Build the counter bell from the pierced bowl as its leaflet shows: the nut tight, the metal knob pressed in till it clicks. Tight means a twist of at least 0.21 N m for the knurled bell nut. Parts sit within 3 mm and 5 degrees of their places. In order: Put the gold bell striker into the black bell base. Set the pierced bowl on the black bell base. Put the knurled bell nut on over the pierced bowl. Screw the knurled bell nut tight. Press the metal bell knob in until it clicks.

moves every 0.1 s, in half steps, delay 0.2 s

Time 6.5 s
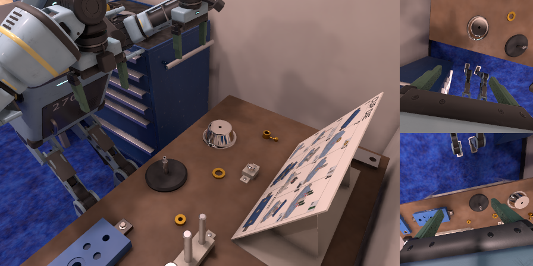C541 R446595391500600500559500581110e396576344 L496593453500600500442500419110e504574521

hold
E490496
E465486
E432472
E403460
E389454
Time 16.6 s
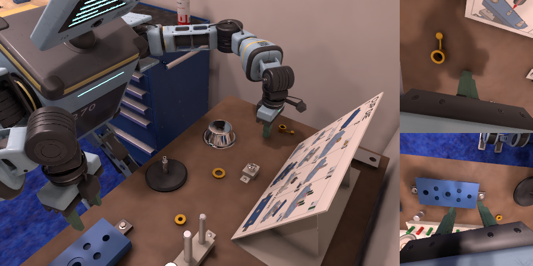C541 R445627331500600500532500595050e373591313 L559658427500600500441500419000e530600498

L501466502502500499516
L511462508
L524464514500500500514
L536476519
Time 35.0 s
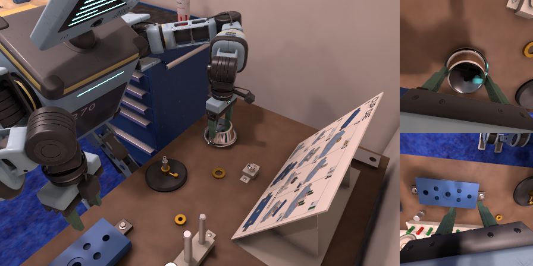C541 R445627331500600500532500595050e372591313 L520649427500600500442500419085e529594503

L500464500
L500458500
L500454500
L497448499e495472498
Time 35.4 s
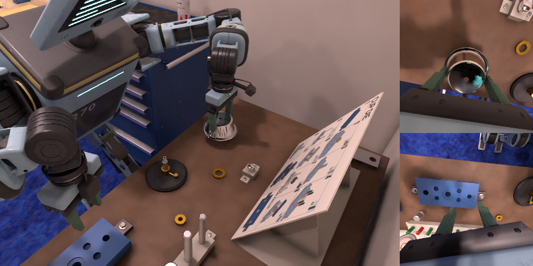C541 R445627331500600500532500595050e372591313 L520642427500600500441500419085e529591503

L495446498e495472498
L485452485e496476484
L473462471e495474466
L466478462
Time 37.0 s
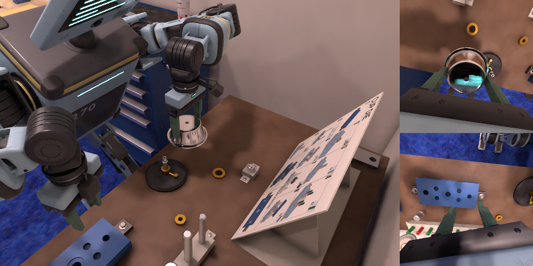C541 R445626331500600500533500595050e373591313 L493626400500600500441500419085e522578472

L460500456e475494450
L460502456e472494449
L462508459
L471518468
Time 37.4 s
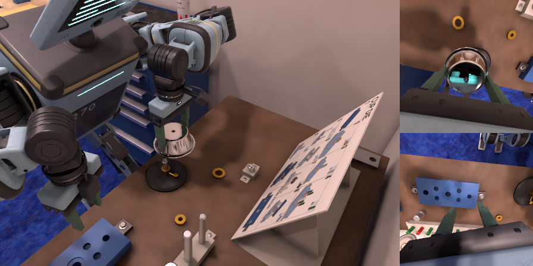C541 R445627331500600500532500595050e372591313 L484626390500600500441500419085e517577462

L480532476
L491540487
L494540494
L497534499
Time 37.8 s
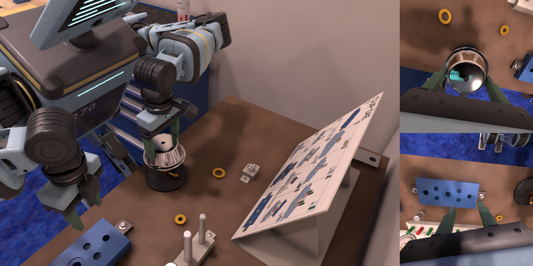C541 R445627331500600500532500595050e372591313 L478631384500600500441500419085e513579454

L498530501
L501524502
L501520502
L501514502
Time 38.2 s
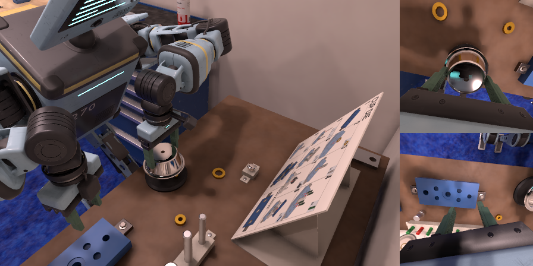C541 R445626331500600500532500595050e372591313 L478639384500600500441500419085e514583452

L501508502
L500502500
hold
hold
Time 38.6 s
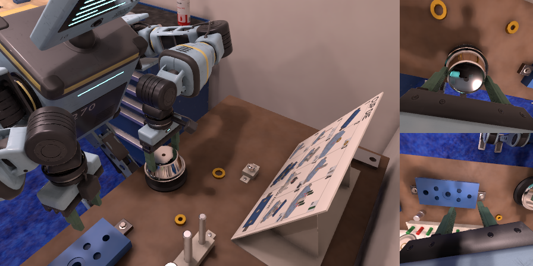C541 R445627331500600500532500595050e372591313 L478641384500600500441500419085e514584452

L500504500
L501508502
L501510502
L501508502
hold
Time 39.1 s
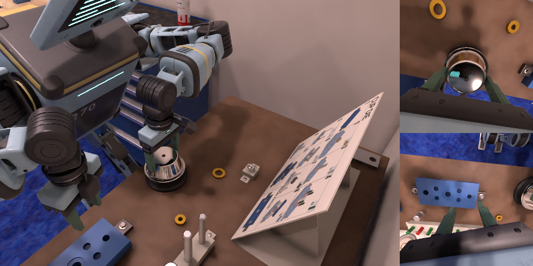C541 R445627330500600500533500595050e372591313 L478642384500600500441500419085e514585452

hold
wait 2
L502500499
L502502499
L500504500
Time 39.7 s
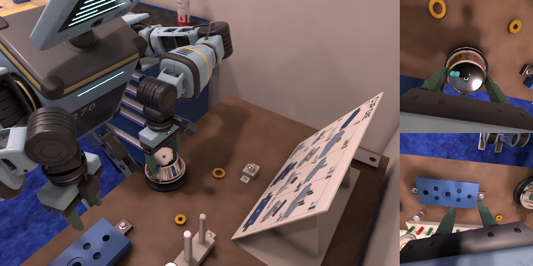C541 R445627331500600500532500595050e372591313 L478643384500600500441500419085e515586453

L500506500
L498508501
L498508501
L498506501
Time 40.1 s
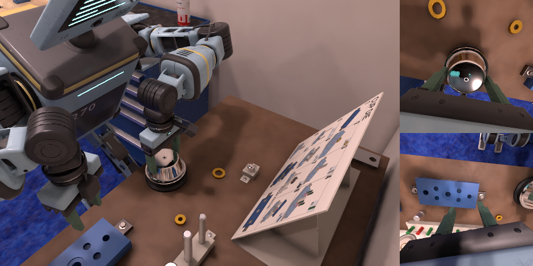C541 R445627331500600500532500595050e372591313 L478644384500600500441500419085e515586452

L500506500
L500508500
L500508500
L500506500
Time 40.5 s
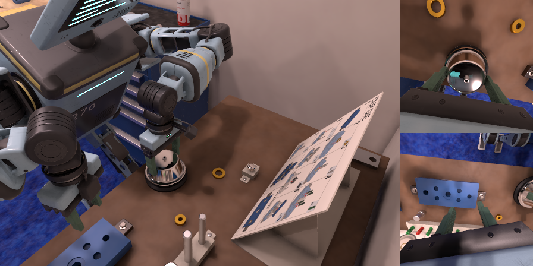C541 R445627331500600500532500595050e372591313 L478646384500600500441500419085e515587452

L500506500
L500506500
L500500500
hold
hold
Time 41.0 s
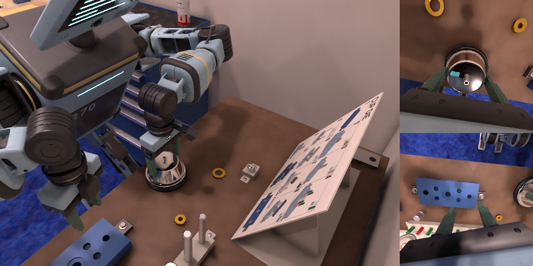C541 R445627330500600500532500595050e372591313 L478647384500600500441500419085e515588452

hold
hold
hold
L500500500500500500517
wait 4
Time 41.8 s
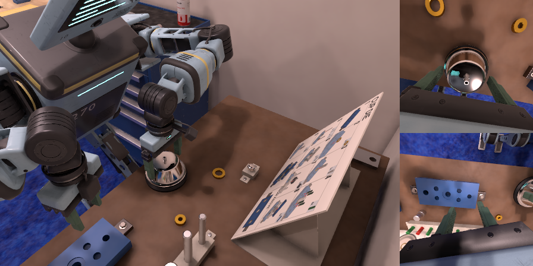C541 R445627331500600500532500595050e372591313 L478647384500600500441500419102e515588452

hold
L500494500
L502486499
L502476499
L502466499
L500456500
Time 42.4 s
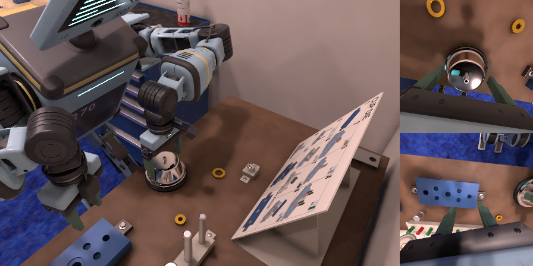C541 R445627331500600500532500595050e372591313 L478645384500600499441499419102e515587452

L501448502
L512444509
L527446520500502500500
L543464534500506500500
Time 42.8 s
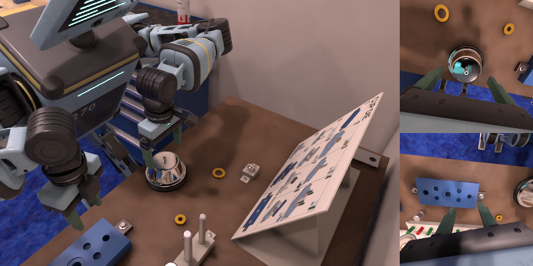C541 R445627330500600500532500595050e372591313 L479635384500600499441499419102e514583453

L555484543501510502490
L561496546501512502500e528502556
L561500546502512499486
L559498546502512499500
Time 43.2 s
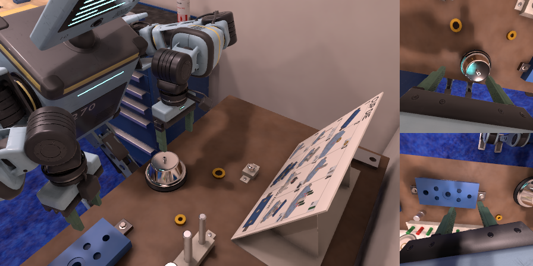C541 R445627331500600500532500595050e372591313 L489629392499600499437499423092e518581461

L557498547500512500489
L560498547500512500500
L560500547502512499488
L561500546502512499500
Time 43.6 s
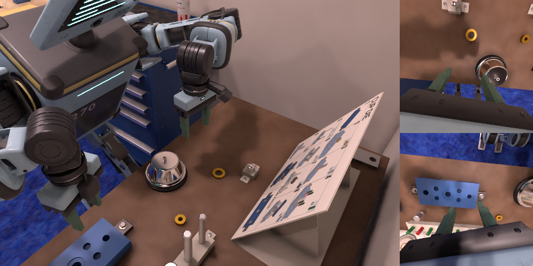C541 R445627330500600500532500595050e372591313 L501628402499600500430499429069e523582474

L563498545500512500489e510504552
L557498542500510500500
L547498536500508500500
L536498528502508499500
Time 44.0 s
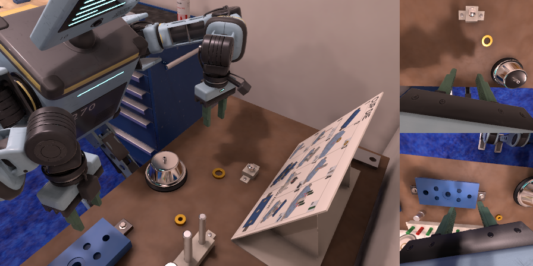C541 R445627330500600500532500595050e372591313 L515628411499600500424500435046e527584485

L528498522502506499500
L517498516500504500500
L512500509
L506500506
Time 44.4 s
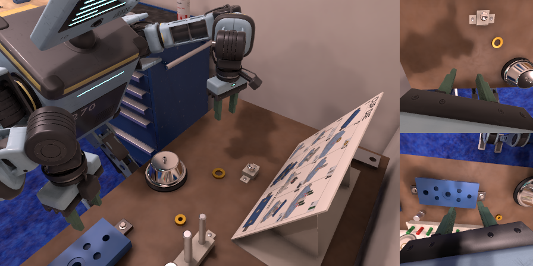C541 R445626330500600500533500595050e372591313 L522628417500600500421500439046e528585492

hold
hold
hold
R504500503500500500497
R509502504500502500500
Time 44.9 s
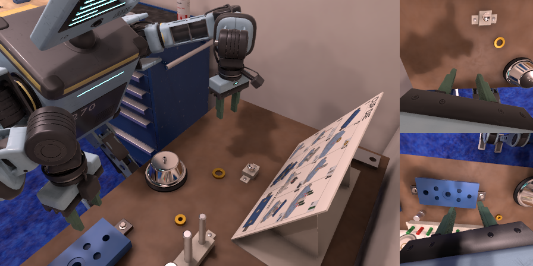C541 R445626330500600500533500595050e372591313 L523628418499600500420500440046e528586494

R517504507
R524504507500504500500
R531504511500504500500
R537504514500506500500
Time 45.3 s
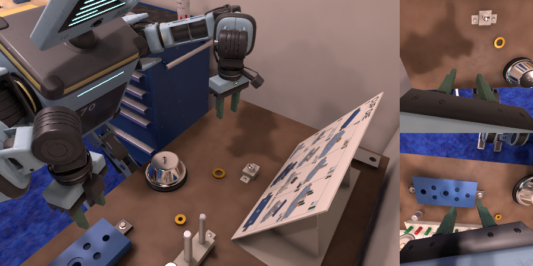C541 R448627332500600500534500594047e374591313 L523628418500600500420500440046e528586494

R544506519500506500500
R550506521500508500500
R554506521500508500500
R554504521500508500500
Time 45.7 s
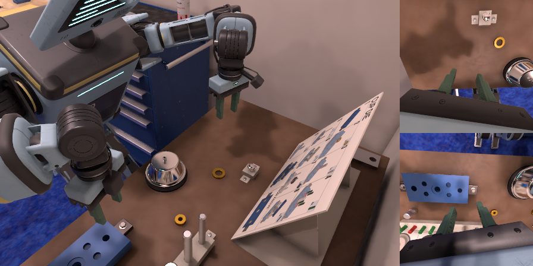C541 R456628335500600500538500593047e383590313 L523628418500600500420500440046e528586494

R555506522499508498500e551488515
R556508524499508498500
R558508523500508500500
R558510523500508500500
